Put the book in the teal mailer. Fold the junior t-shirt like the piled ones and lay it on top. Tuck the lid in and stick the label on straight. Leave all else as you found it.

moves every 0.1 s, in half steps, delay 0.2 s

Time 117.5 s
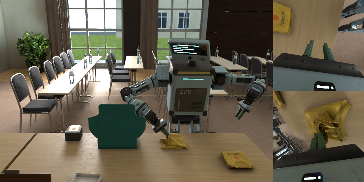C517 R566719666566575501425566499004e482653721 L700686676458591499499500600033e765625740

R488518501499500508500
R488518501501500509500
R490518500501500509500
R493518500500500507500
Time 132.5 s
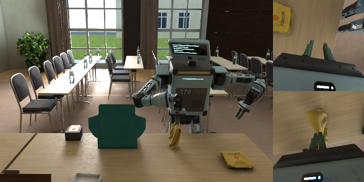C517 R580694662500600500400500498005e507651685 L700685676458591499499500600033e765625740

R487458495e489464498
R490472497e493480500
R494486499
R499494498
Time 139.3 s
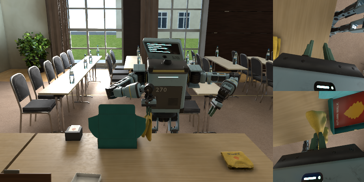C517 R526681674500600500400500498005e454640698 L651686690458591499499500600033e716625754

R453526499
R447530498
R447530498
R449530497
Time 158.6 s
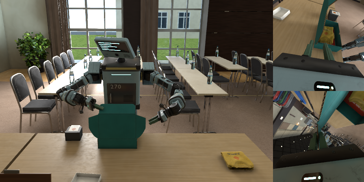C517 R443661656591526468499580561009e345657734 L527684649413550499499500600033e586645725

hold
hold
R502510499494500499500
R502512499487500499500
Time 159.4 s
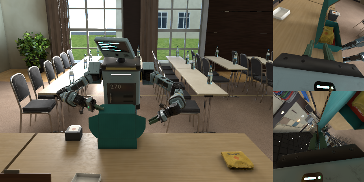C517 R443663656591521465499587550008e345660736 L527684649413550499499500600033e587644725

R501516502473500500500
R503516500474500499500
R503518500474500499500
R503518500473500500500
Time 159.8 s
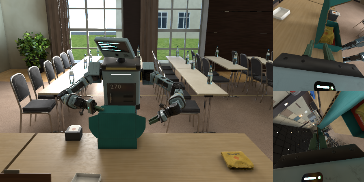C517 R443664657591513461500595531008e346666740 L527684649413550499499500600033e587644725

R502516499474500501500
R502516499476500500500
R502516499474500499500
R504516499473500500500
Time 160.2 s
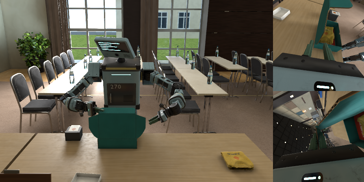C517 R443667658591505459500599511008e350674744 L527684649413550499499500600033e587644725

R503516498473500500500
R503516498474498499500
R503516498476498500500
R503516498474500501500
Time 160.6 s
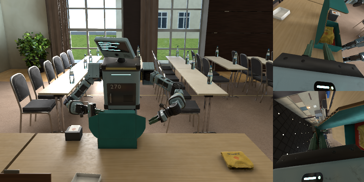C517 R442668658591496459500600490008e356682747 L527684649413550499499500600033e587644725

R505516497473500500500
R505516497476500500500e531522502
R505516497481500501500
R505516497487500499500
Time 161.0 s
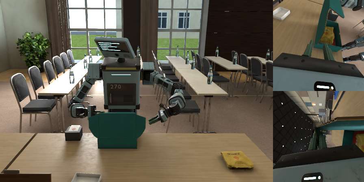C517 R442670657591487461501595469008e364689750 L527684649413550499499500600033e587644725

hold
R504512499501498502500
hold
hold
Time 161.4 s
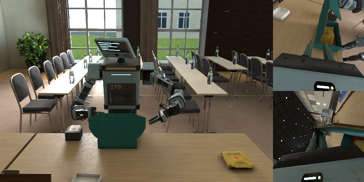C517 R442671657591481462501591458009e368692750 L527684649413550499499500600033e587644725

R504510499508500501536
R504510499514500502500
R506506501520498503500
R506498501521498502500
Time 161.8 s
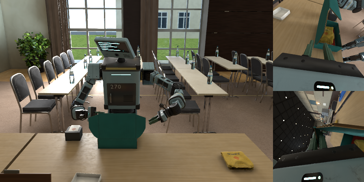C517 R442671657591482462501592460011e367691750 L527684649413550499499500600033e587644725

R504498502518498502500
R502500503516500501500
hold
hold
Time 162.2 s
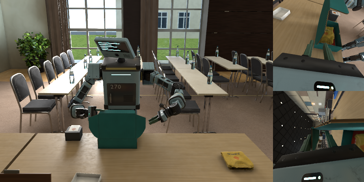C517 R443671657591489461500596473045e362688749 L527683649413550499499500600033e587644725

hold
R493496505500500500516
R484490509499500498500
R478488511 L500500500
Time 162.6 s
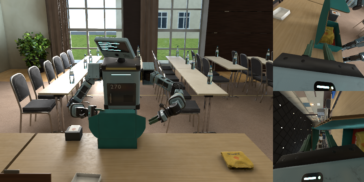C517 R443671657591491460500597477045e361687749 L527684649413550499499500600033e587644725

R480490510
R487494507
hold
hold
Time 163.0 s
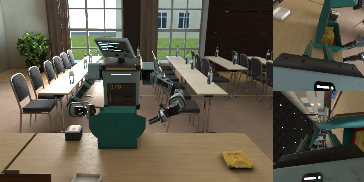C517 R439669659591490460500597476061e358686751 L527684649413550499499500600033e587644725

hold
R494492499
R486482498497500500500
R474476499493500500500
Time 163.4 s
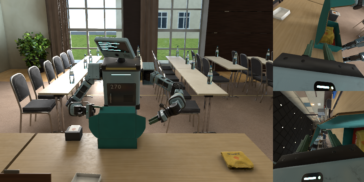C517 R439668660591490460500597476061e358686751 L527684649413550499499500600033e587644725

R464478501487500499500
R459486505480500500500e495502511
R460494506477500499500e502508513
R468496503480498500500
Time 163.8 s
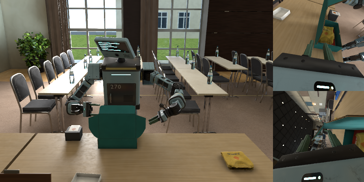C517 R432664660591487461500595469061e356685752 L527684649413550499499500600033e587644725

R478496504484498499500
R488500501
hold
R500500500
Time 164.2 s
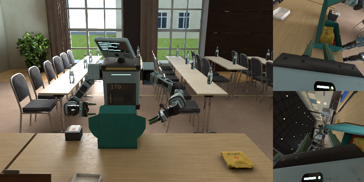C517 R426663661591481464501590456061e357687754 L527684649413550499499500600033e587644725

hold
R500500500498500501466 L500500500500500500493
R497502500496498505500 L500500500499500498500
R492502499493494510500 L500498500499500496500
R486502498486490518500 L497494500499500496500
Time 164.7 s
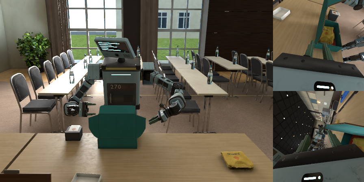C517 R426663661592482464500589455055e357687754 L527684649413550499499500600026e587644725

R483500497481488521500 L496494501500500493500
R482502498482486523500 L497494500500500493500
R482504498482486523500 L497492500498500494500
R482504498480486524500 L497494502500500493500
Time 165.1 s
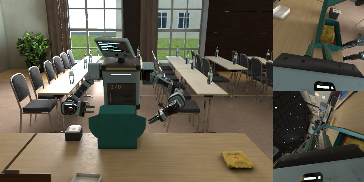C517 R423663660596491473493583445027e355684750 L527682649416554498498501600026e587642725

R482502498480486524500 L498494501500500493500
R480502497480486524500 L497494500500500493500
R480504497480486524500 L497494500500500493500
R480504497480486524500 L496494501500500493500
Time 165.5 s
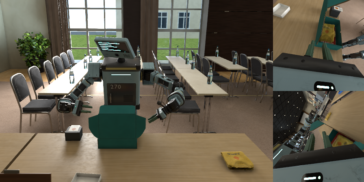C517 R419664660599505484485572432027e353678744 L526681649419558498498501600026e588640725

R480502497480486524500 L497494500498500494500
R480504497482486523500 L497492500498500494500
R480504497482486523500 L498492501500500493500
R482502496480486524500 L498494501500500493500
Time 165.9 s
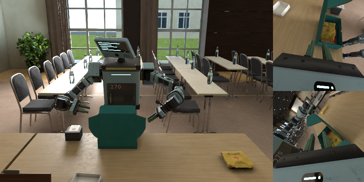C517 R414665659597521493482557420027e352672738 L525680649422562498498502600026e588638724

R484504494480486524500 L496494501500500493500
R487506492480486524500 L497494500500500493500
R490506490480486524500 L498494501500500493500
R496506488480486524500 L498492501500500493500
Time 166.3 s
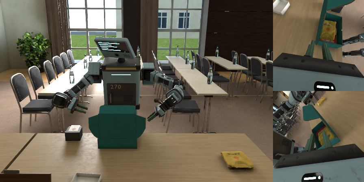C517 R411666658593537499482542411027e351666734 L525678649425567497498502600026e588636724

R500506486482486523500 L497492500497500492500
R501506484482486523500 L497494500498500494500
R501508484480486524500 L497494500500500493500
R501508484480486524500 L496492501500500493500
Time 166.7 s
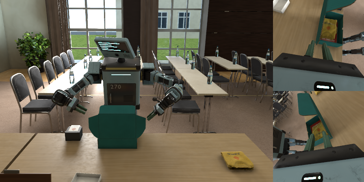C517 R410667655585553502486525404027e352661728 L524676649429571497499503600026e588634724

R500506483480486524500 L496492501500500493500
R500506483480486524500 L498494501500500493500
R501506484482488523500 L498494501498500494500
R501506487484490519500e502482489 L498494501498500494500
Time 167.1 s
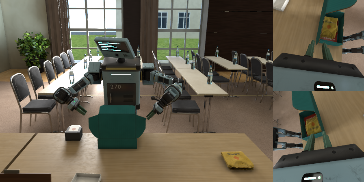C517 R410668652573568501494508400027e355657723 L523675649433574496499503600026e588632723

R500504490488492514500 L497496500499500496500
hold
L500500500
R500500500500500500500
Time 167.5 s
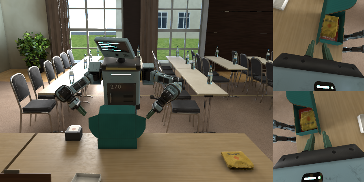C517 R410669649565576498501497400027e356653721 L523674649436577496499505600026e588630723

hold
R502502499500500500491 L500502500500500500492
R507510500 L494508499
R516518501 L487514499e494498495
R526530501 L480522500
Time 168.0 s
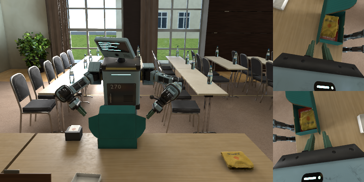C517 R410670649564577498501496400021e356653720 L523674649436577496499504600019e588630723

R533538501 L474528499
R536542502 L474534499
R534540500 L474532499
R533540498 L473532500
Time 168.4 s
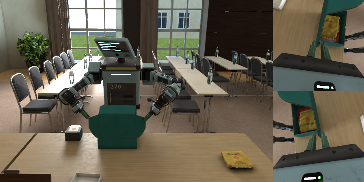C517 R416677649564577498501497400018e358657721 L518680649436577496499504600018e586631721

R533540498 L473532500
R526532499 L479524498
R519522499 L486516498
R510512500 L493510500
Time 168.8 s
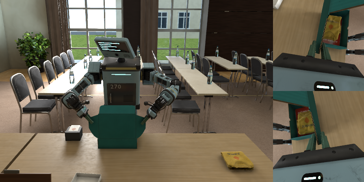C517 R423685649564577498501497400018e362661721 L513686649436577496499504600018e583635719

R503504500500498500500
hold
hold
R501500502500500500490 L500500500501500502490
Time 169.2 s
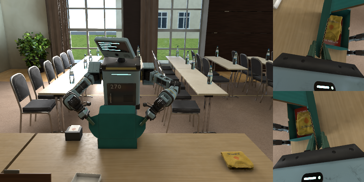C517 R425688649564577499502497400018e363663720 L511688649436577496499504600018e582636718

hold
R500500500 L500500500500500500500
hold
hold
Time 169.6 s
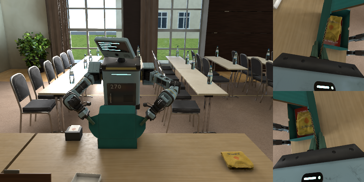C517 R426688649564577499502497400006e363663720 L511688649435576496499504600006e582636718

hold
R500500500500506500500 L501500502500494500500
R500500503500512500500 L500500503500488500500
R499500506500518500500 L499500506500482500500
R499500506499522498500 L499498508500478500500e524486517
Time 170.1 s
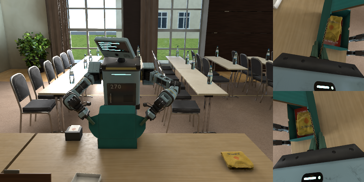C517 R426688649564577497500497400006e363663721 L511688649436576495497504600006e582636719

R500500507499524498500 L499498508498476501500
R501500509500524500500 L500500507500476503500
R503500508500526500500 L499500508501476502500
R502500506499526498500 L497500507500474500500
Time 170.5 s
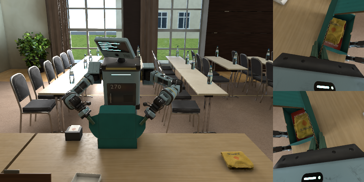C517 R426688650563576487484496401007e359665725 L511688650437576484481505598007e587634722

R503500508499524498500 L497500507500474500500
R505500507499524498500 L496500508500476503500
R505500507499524498500 L495500506500476503500e509482509
R505500507499526498500 L495500506500476500500
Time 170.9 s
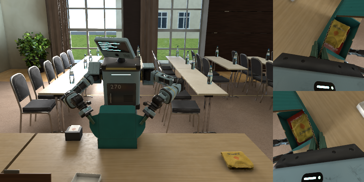C517 R426688652560576475466496406007e355667730 L511688652441576473463504593008e590632725

R506500505500526500500 L495500506500476500500
R506502505500524500500 L495502506500474500500
R506502505499524498500 L495500506500474500500
R506502505499526498500 L495500506500474500500
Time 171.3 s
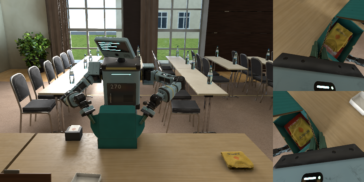C517 R426688653555575464448497414007e353669734 L510688653446575463446503584007e592628727

R506502505500526500500 L495500503500474500500
R506500505500526500500 L495500503500476500500
R506500505500526500500 L493500505498476501500
R508500504500524500500 L493500505498474501500
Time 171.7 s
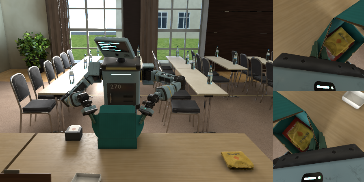C517 R427688655548575454433497426007e353671736 L509688654454575453431503572007e592628727

R508500504500524500500 L493500505500474500500e491508491
R508502504500524500500 L492500503500476500500
R505502504500520500500 L494500502500480500500
R505502504500514500500e507504495 L496500501500486500500
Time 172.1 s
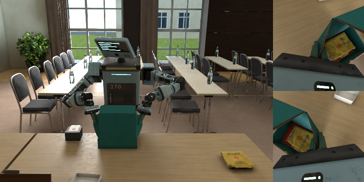C517 R428688656539575446420498440007e356674736 L508688655463574445419502558007e591630727

R504502502500508500500 L497500500500492500500
hold
hold
hold
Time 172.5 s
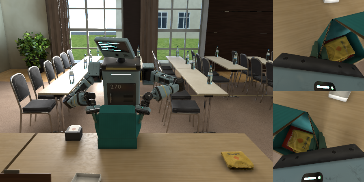C517 R429688656533574442414498449006e357675736 L507688656468574441413502549007e590632725

R501502502500506500500 L499500498499494498500
R504502502500512500500 L497500500500488497500
R505502504500516500500 L496502501500484497500
R505502504500520500500 L494502502500478500500
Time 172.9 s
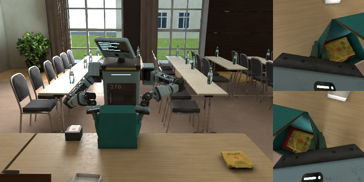C517 R429688657531574441412498452006e357676736 L507688656470574440411502546007e590632725

R507502503502524499500 L494502502500476500500
R508500501500526500500 L494500502500476500500
R508500501500524500500 L494502502500476500500e476504480
R508500501500524500500 L493502500500474500500
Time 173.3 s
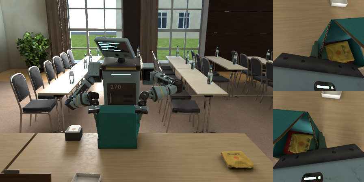C517 R431688657522575437406499466006e362678735 L506688656480574436405502532007e587635722

R508500501500526500500 L493502500500474500500
R508500501500526500500 L493502500500476500500
R507500500500524500500 L494500499500476500500
R507500500500524500500 L494500499500474500500
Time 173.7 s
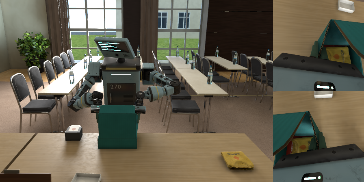C517 R432688658510575434401500484006e368681733 L504688657491574433401501514007e582636718

R506500501500524500500 L493500500500474500500
R507500500500524500500 L493502500502476499500
R507500500500520500500 L494500499502480499500
R506500501498514501500 L496500498499486498500
